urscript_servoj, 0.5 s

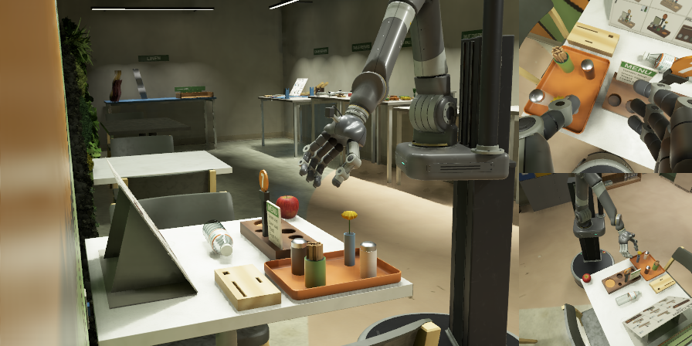R joints -40 6 9 137 68 -7 31, 420 380 941, 47 42 -77, 66 -75 -1, 73, tips 0 -49 176, 30 47 178, 0 47 179, -30 47 178. Torso joints 680. Base. Camera 482 1778 1214, 7 -98 -18, -100 -7 -3
servoj([-0.7022, 0.1083, 0.1567, 2.3907, 1.1912, -0.1171, 0.5488])
rq_move(132)
set_thumb([0.000, -0.049, 0.176])
set_index([0.030, 0.047, 0.178])
set_middle([0.000, 0.047, 0.179])
set_ring([-0.030, 0.047, 0.178])
set_torso([0.680])
set_base([0.000, 0.000, 0.0000])

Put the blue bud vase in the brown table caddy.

servoj([-0.5507, 0.1489, 0.3648, 2.4290, 0.7722, -0.2096, 0.9880])
set_middle([0.000, 0.048, 0.179])
set_base([0.000, 0.000, -0.0005])
